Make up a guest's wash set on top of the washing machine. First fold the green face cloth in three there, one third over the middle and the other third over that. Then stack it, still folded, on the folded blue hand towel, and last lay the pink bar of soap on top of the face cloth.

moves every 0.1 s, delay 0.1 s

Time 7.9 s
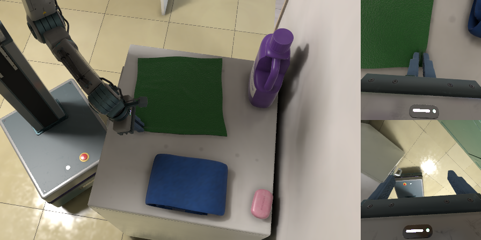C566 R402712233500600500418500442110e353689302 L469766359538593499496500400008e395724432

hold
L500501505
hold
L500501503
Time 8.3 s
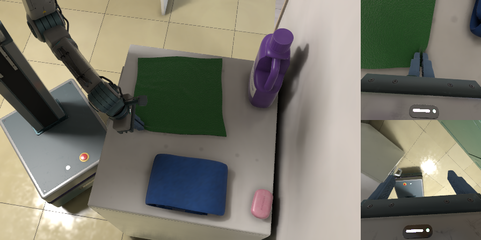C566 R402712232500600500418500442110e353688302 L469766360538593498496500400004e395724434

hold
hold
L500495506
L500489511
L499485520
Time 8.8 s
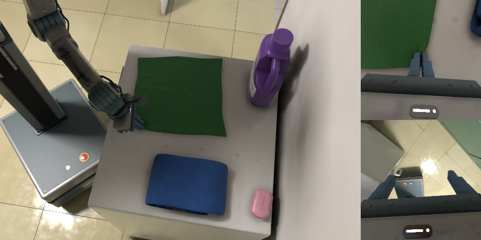C566 R402712232500600500418500442110e353688302 L469766360538593498496500400004e395725434

L499484527
L498486533
L497488536
L496489538
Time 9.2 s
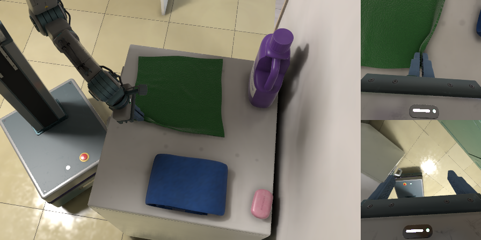C566 R402712232500600500418500442110e353689302 L469761368538593498496500400004e396724441

L496490538
L495491539
L495493539
L494494539
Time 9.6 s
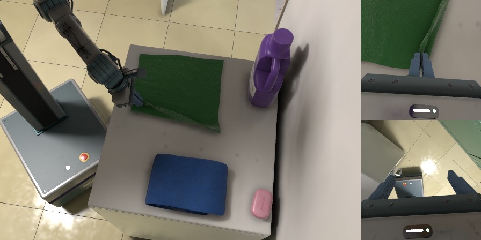C566 R402712232500600500418500442110e353688302 L468758380538593498496500400004e397723454

L494495539
L494496540
L495497539
L495498535
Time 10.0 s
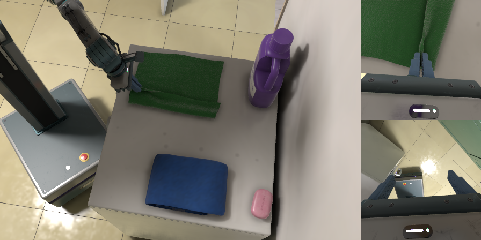C566 R402712232500600500418500442110e353688302 L467757392538593498496500400004e399719470

L496498530
L497498520
hold
hold
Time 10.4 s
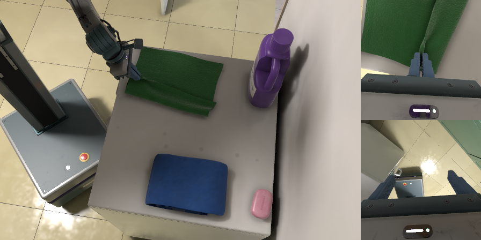C566 R402712233500600500418500442110e353688302 L466757402538593498496500400004e403713483

hold
hold
hold
L497500509
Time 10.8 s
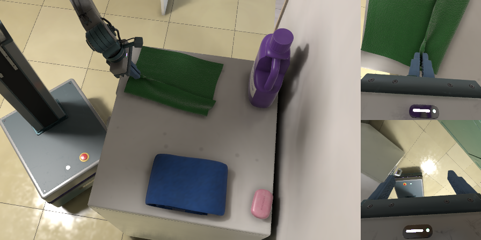C566 R402712232500600500418500442110e353688302 L466757403537593499496500400004e404713484

L495502517
L493505524
L492509526
L492513524
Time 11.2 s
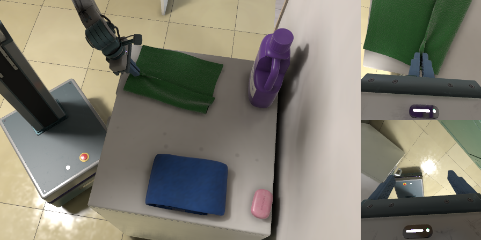C566 R402712232500600500418500442110e353688302 L465757407538593499496500400004e404710489

L494516519500500500513
L496512513
L498506509500500500524
L499501508
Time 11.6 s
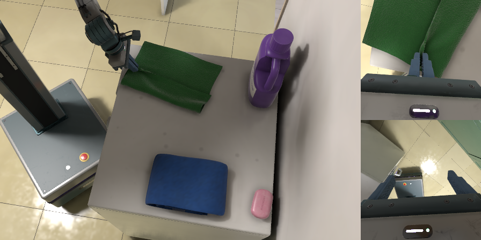C566 R402712233500600500418500442110e353688302 L463762414538593498496500400004e403705496

L499499510
L499498512
L499498514
hold
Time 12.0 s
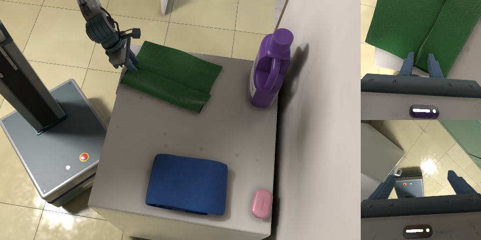C566 R402712232500600500418500442110e353688302 L463762416537593499496500400028e405703499

L499498506
hold
hold
hold
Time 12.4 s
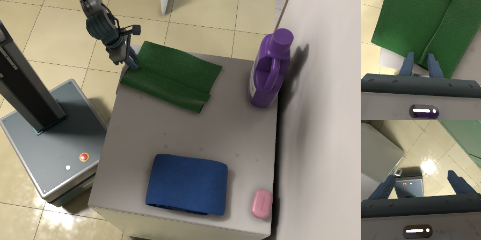C566 R402712233500600500418500442110e353688302 L463762419537593498496500400028e407700502

hold
L502490502
L507482503500501500500
L521478502500504499500
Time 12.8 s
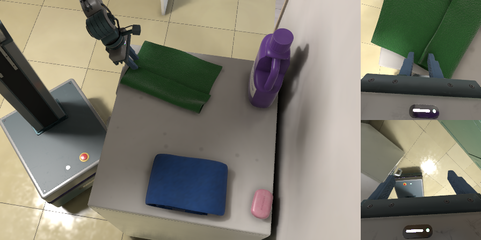C566 R402712232500600500418500442110e353688302 L463762419537593499496500400028e407700503

L537481502500506498500
L553486500500509497500
L563490500500510496500
L567494500499511496500
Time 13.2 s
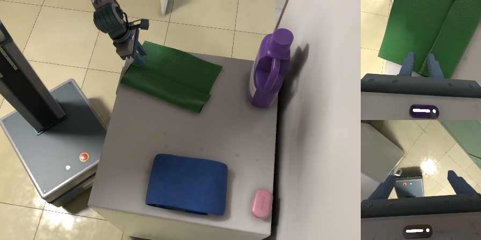C566 R402712233500600500418500442110e353688302 L472756419539592496491500400028e425693507

L568495500499511496500
L568496500499511496500
L568496500499511496500
L568498499499511495500
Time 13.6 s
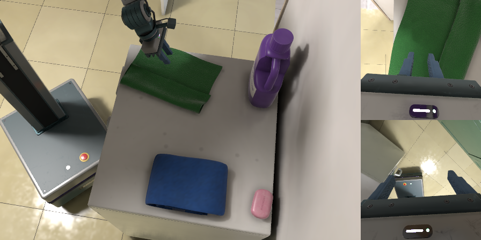C566 R403712233500600500418500442110e353688302 L495755419542590491479500402028e450680508

L568500499499511495500
L566503499499511496500
L562504500499510496500
L551504500498508497500
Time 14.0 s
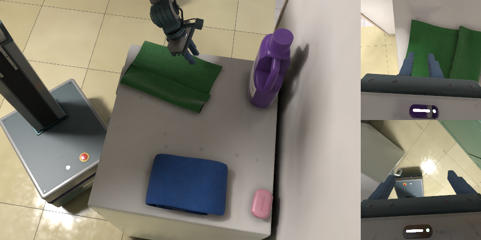C566 R402712233500600500418500442110e353688302 L517755418544588485467500406028e462672505

L537504501499506497500
L521502501499504498500
hold
hold
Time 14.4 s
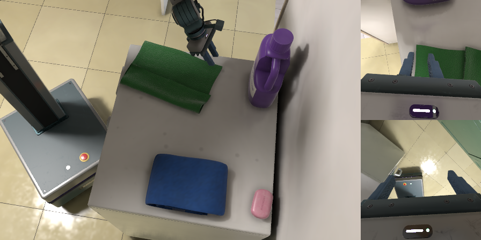C566 R403712233500600500418500442110e353688302 L532757418545587480459500409028e465673502

L499498500
hold
hold
hold
hold
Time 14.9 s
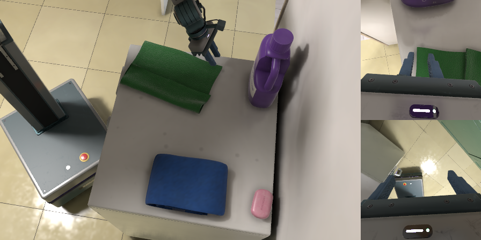C566 R402712233500600500418500442110e353688302 L532757418545587479459500409028e465673502

L498498500
L497498500
hold
L498498500
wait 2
L500505499
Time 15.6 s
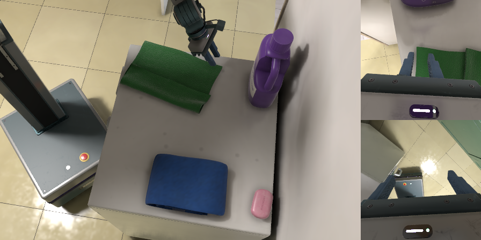C566 R402712233500600500418500442110e353688302 L532757418545587479459500409028e465673502

L501511499
L501517499
L501518499
L500518499
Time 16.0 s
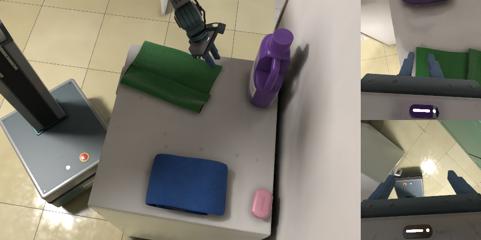C566 R402712233500600500418500442110e353688302 L533761417545587479459500409028e463678500

L499515499500500500493
L499509498
L498504497500500500486
L497500497
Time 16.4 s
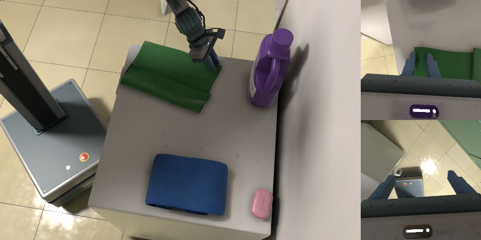C566 R402712233500600500418500442110e353688302 L533766417545587479459500409015e460684497

L497500497500499500493
L497500496
L497501496
L497501496500500500500
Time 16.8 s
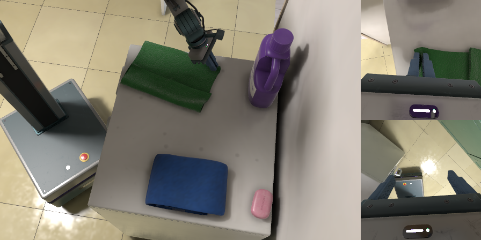C566 R402712233500600500418500442110e353688302 L532766416546587479459500409006e459685497

L497500497
L498500498
hold
hold
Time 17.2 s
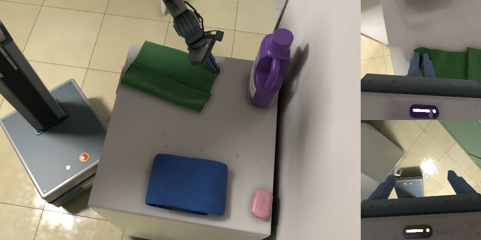C566 R402712233500600500418500442110e353688302 L532766415546587479459500409006e459686496

hold
L497493496
L495486492
L494479488
L493475486
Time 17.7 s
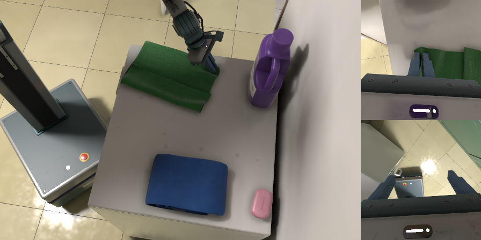C566 R402712233500600500418500442110e353688302 L531764413545587479459500409006e459686496

L491473482
L488473478
L487474474
L486477470
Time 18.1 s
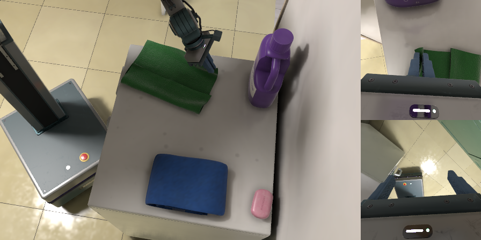C566 R402712233500600500418500442110e353688302 L529756407545587479459500409006e461685496

L484481467
L483486465
L483492464
L482498463
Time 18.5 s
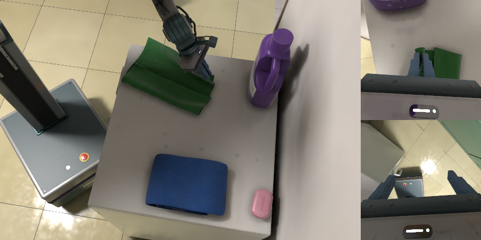C566 R402712233500600500418500442110e353688302 L524751397545587479459500409006e459691490

L483504464
L483510465
L485514469
L487516474
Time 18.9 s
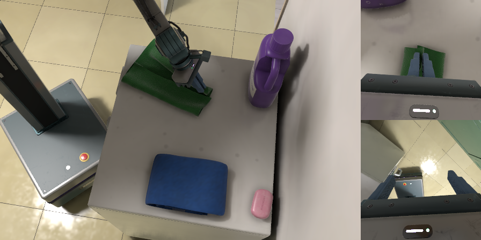C566 R402712233500600500418500442110e353689302 L519752385545587479459500409006e451704478

L489517479
L491516483500500500513
L493511488
L495505492500500500522
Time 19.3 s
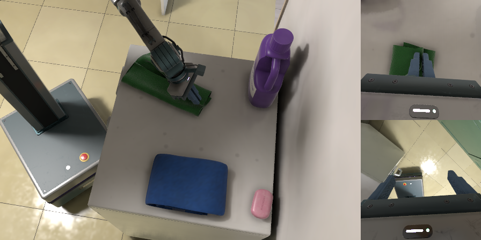C566 R402712232500600500418500442110e353689302 L515758378545587480459500409006e444712468

L496500493
L496498492
L494497490
L494497489
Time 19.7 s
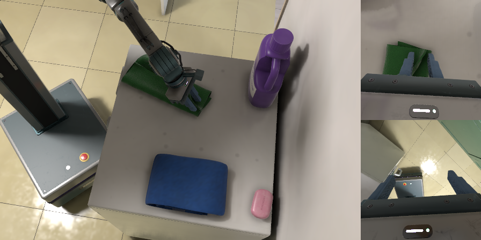C566 R402712233500600500418500442110e353689302 L514759375545587479459500409028e442714464

L495497491
hold
hold
hold
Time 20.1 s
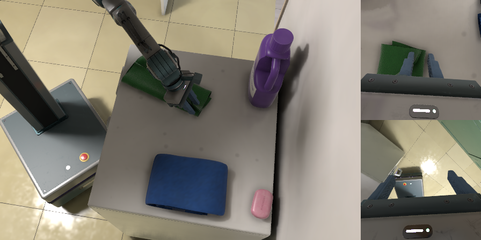C566 R402712232500600500418500442110e353689302 L513759373545587480459500409028e440716461

hold
L497490502
L495483505500501500500
L489482515501505501500
L483487527502510504500
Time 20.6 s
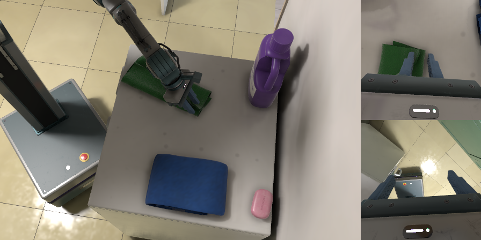C566 R402712233500600500418500442110e353689302 L513757373545587479459500409028e440715462

L476494540503514506500
L472498549504516507500
L469500554505518507500
L467500556506519507500
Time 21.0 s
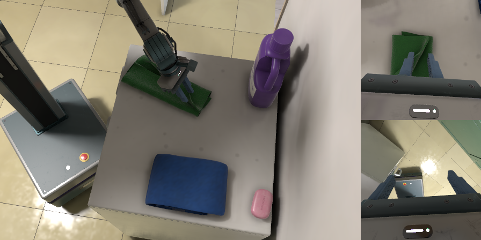C566 R402712232500600500418500442110e353689302 L507754384538589477448500415028e445708478

L466500557506521507500
L466500557507521508500
L466500557507521508500
L467501555507520507500
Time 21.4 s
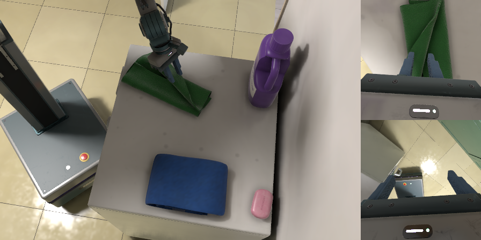C566 R402712233500600500418500442110e353688302 L497754402526593476430501428028e453687500

L468504554507519506500
L469506552506517505500
L474507544506514505500
L480505534505511504500
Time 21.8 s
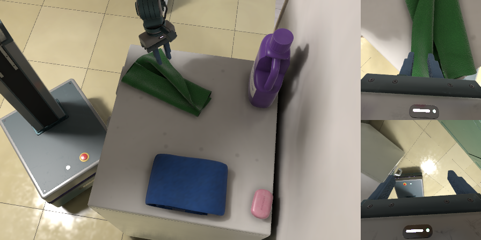C566 R402712233500600500418500442110e353688302 L487756419515597479416501445028e464662511

L487503520
hold
L497499504
hold
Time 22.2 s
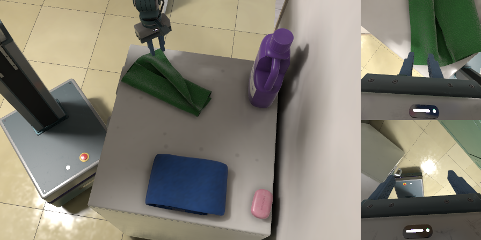C566 R402712233500600500418500442110e353688302 L482758428510598482412500453028e469651511

hold
hold
L500502503502500501500
L502505505505499502500
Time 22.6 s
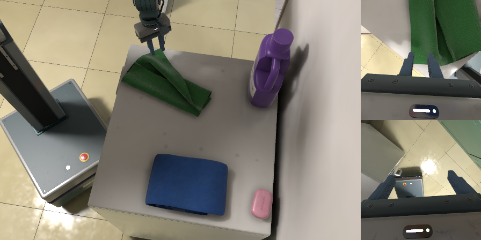C566 R402712233500600500418500442110e353688302 L482758428509598482412500453028e469650511

L503510508509498505500
L504512509512498507500
L503514509513498507500
L502514507511498506500
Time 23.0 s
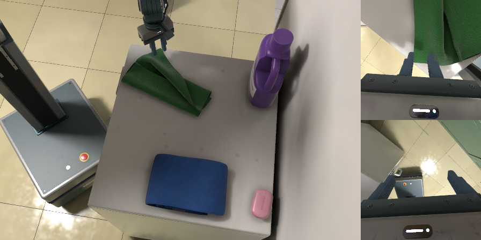C566 R402712233500600500418500442110e353688302 L483761431504600492412500452028e465658511

L501514505507499504500
L499514502504500502493
L498511501
L496506499500500500486
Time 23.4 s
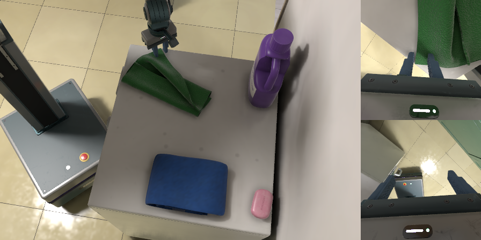C566 R402712233500600500418500442110e353688302 L484766432500600500413500451028e458671510

L495501498
L494501498500500500490
L495501498500499500493
L495501498500499500493
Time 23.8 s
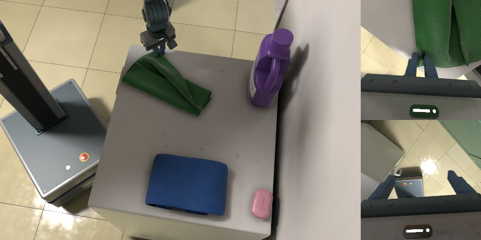C566 R402712233500600500418500442110e353688302 L483767431500600500413500451013e456674509

L495501498500500499493
L495501499500500499495
hold
hold
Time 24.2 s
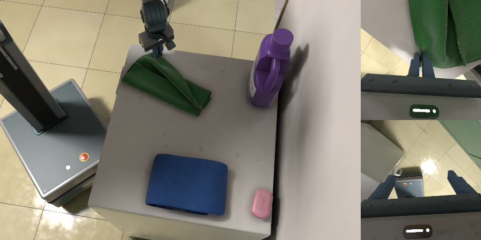C566 R402712233500600500418500442110e353688302 L482767431500600500413500451005e454675509

hold
L496494498500498500490
L493486495500496500500
L490480491500494500500
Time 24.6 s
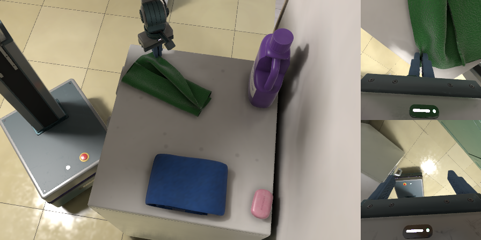C566 R402712233500600500418500442110e353688302 L481766431500600500413500450004e454675509

L488476489500492500500
L484474485500489500500
L481474483500487500500
L478475479500484500500
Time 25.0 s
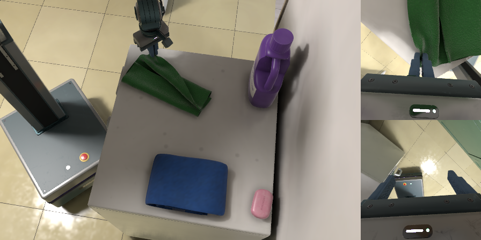C566 R402712233500600500418500442110e353688302 L477759427500600500419500442004e457672509

L477478477500483500500
L475483475500481500500
L473487474500480500500
L471494473500480500500
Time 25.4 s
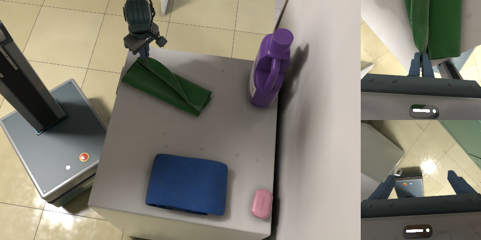C566 R402712233500600500418500442110e353688302 L470753419500600500431500428004e453679507

L471499472500480500500
L473504474500481500500
L476507477500483500500
L480511481500487500500
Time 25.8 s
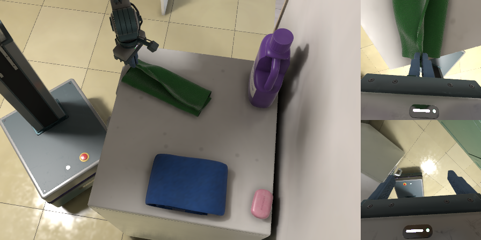C566 R402712233500600500418500442110e353688302 L461753411500600500449500414004e437697499

L483515483500491500500
L485517486500494500500
L487517488500496500514
L490512492
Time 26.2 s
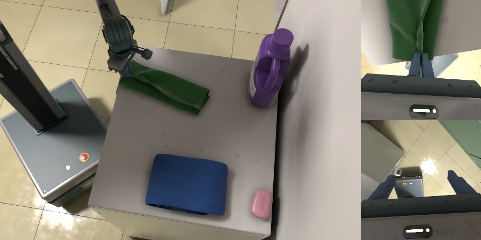C566 R402712233500600500418500442110e353688302 L456758405500600500458500409004e423708490

L494506494500499499524
L496501494
L496499492
L495498490
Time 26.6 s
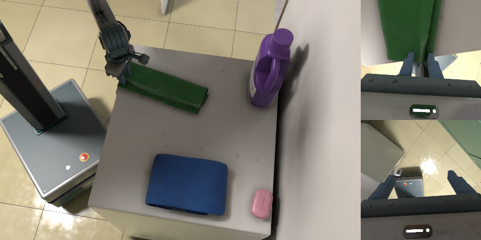C566 R402712232500600500418500442110e353688302 L454760403500600500459500409028e416712485

L494497488
hold
L496498495
hold
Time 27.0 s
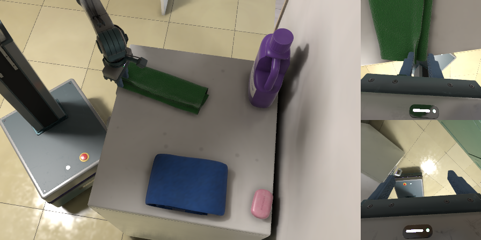C566 R402712232500600500418500442110e353688302 L453760399500600500459500409028e412715480

hold
hold
hold
hold
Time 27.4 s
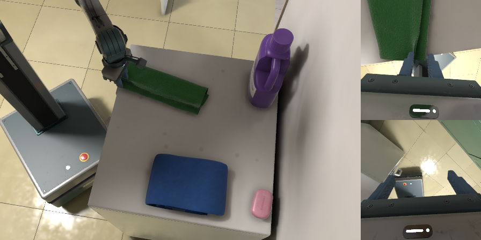C566 R402712232500600500418500442110e353688302 L452760399500600500459500409028e412715480

hold
L500499501
hold
L500500501
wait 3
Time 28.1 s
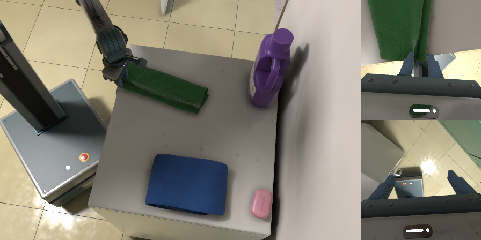C566 R402712233500600500418500442110e353688302 L453760399500600500459500409028e412715480

L502489499
L506481498499501500509
L514479496497508498500
L522485494494517495519
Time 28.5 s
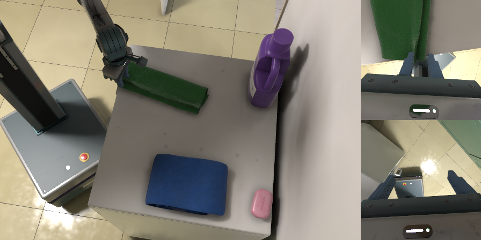C566 R402712232500600500418500442110e353688302 L454757399500600500458500409028e414715480

L533491492491525492500
L541494491489529490500
L546496491487531491500
L547496490485532493500
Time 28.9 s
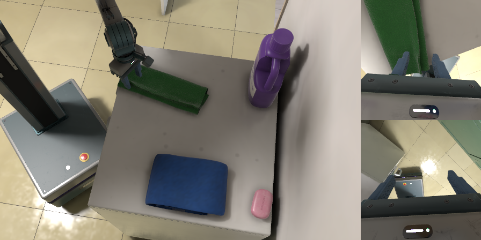C566 R402712232500600500418500442110e353688302 L464754396507599489436496423047e425711484

L547497490484532495500
L547496489483532497500
L547496489483532497500
L547495489482532498500
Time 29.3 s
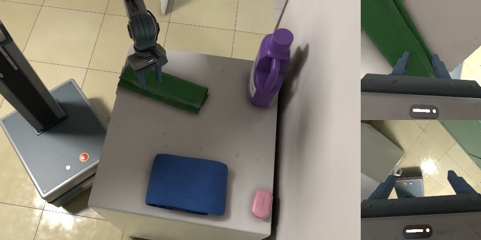C566 R402712233500600500418500442110e353688302 L480754392504595470413489452047e444698493

L547495489482532498500
L547495490482532498500
L547495490483531498500
L548495490483531500500
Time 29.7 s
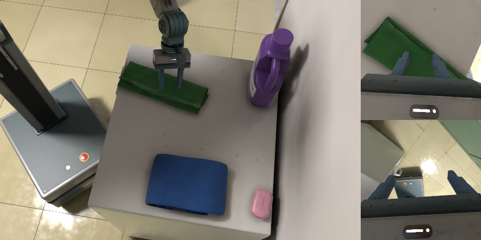C566 R402712233500600500418500442110e353688302 L495753389491588453402484489047e459687495

L548495490483530502500
L546495489484529504500
L537495490487524504500
L527495492490519503500
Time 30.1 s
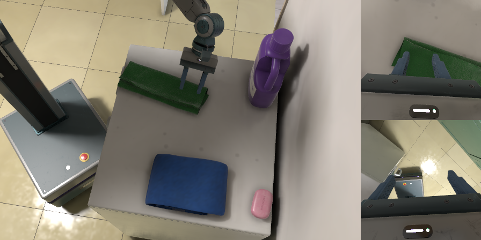C566 R402712233500600500418500442110e353689302 L511752385472578444405483524047e467689485

L514496496494511502500
hold
hold
hold
